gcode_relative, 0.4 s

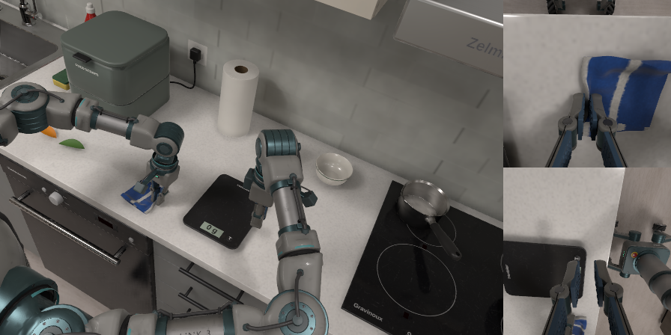R 472 -354 184, -1 0 -100, -99 -12 1, 16. L 500 -51 18, -9 10 -99, 5 99 10, 5. Base. Camera -93 -518 931, 66 24 -71, 46 -88 14

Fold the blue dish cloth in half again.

T2 G91 G1 X0.7 Y0.8 Z2.9 A0.5 B0.0 C0.0 S6.3
